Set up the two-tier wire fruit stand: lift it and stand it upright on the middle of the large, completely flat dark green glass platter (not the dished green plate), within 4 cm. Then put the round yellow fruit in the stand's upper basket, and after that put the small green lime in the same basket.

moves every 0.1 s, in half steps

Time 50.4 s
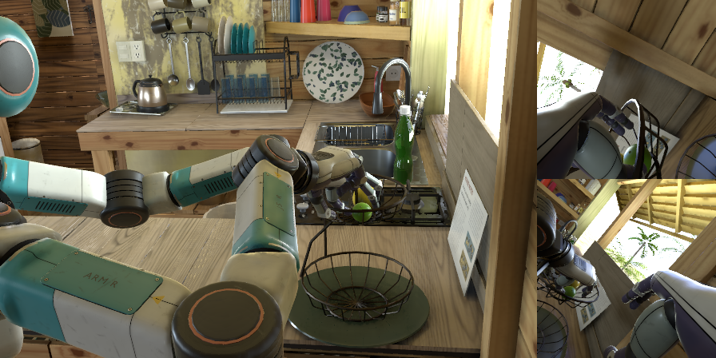C521 R525597472537585538559447561063t515508622i524587623m506587623r492531578l482533570e486585357 L541624522544583534410539522048t515485622i524423623m506422623r492470568l483469559e419611518

Lt500499500i500497500l500501508
L500488500r500499503l500499508
L499470498r500499503l500498504
L495446498r500499503l500498504
L488426496r500499503e502470518
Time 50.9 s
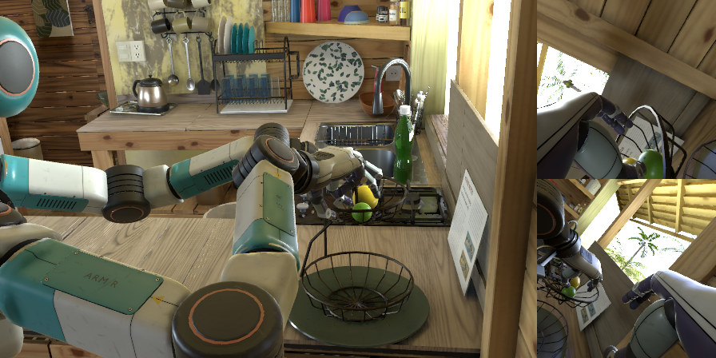C521 R525597472537585538559447561063t515508622i524587623m506587623r492531578l482533570e486585357 L540616522544583534410539522047t515484622i524422623m506421623r492469575l482468568e419609519

L473418495l500500503
L452420490r500500502
L432430484
L417446481
L410462480
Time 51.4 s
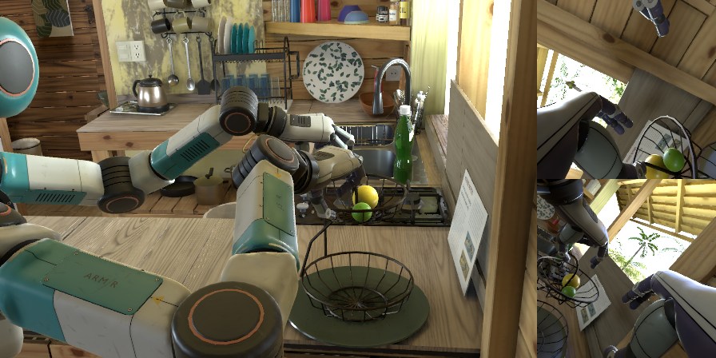C521 R525597472537585538559447561063t515508622i524587623m506587623r492531578l482533570e486585357 L526598518545583534411539522047t515484622i524422623m506421623r492468578l481468570e414607527

L410472480e456512542
L420482480e459506538
L434490483
L457496488
hold
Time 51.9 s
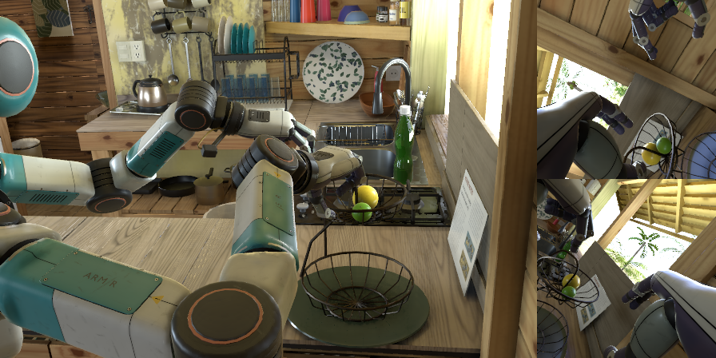C521 R525597472537585538559447561063t515508622i524587623m506587623r492531578l482533570e486585357 L507594514545583534411539522047t515484622i524422623m506421623r492468578l482468570e405610535

L497502499
L500500500
hold
hold
hold
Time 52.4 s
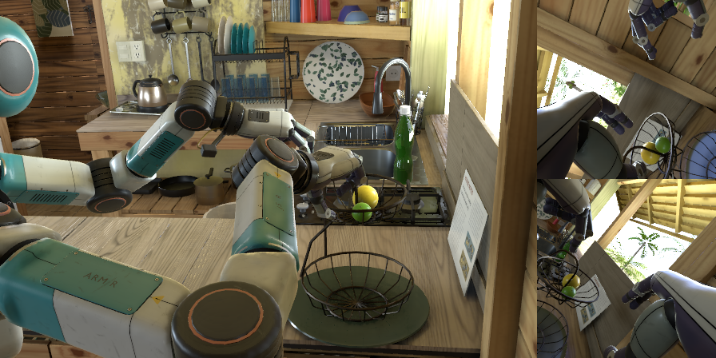C521 R525597472537585538559447561063t515508622i524587623m506587623r492531578l482533570e486585357 L507594514544583534410539522047t515484622i524422623m506421623r492468578l482468570e405610535

hold
hold
hold
hold
hold
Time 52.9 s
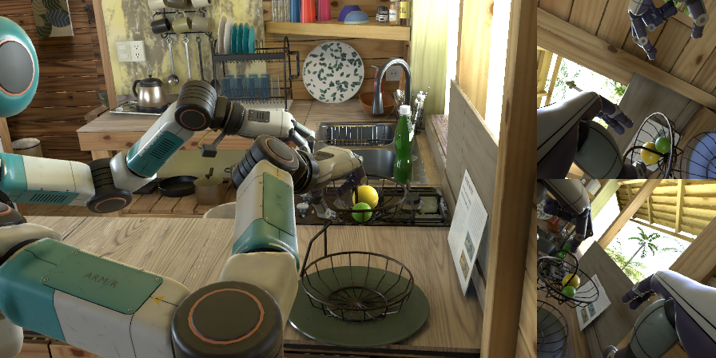C521 R525597472537585538559447561063t515508622i524587623m506587623r492531578l482533570e486585357 L507594514544583534410539522047t515484622i524422623m506421623r492468578l482468570e405610535

done
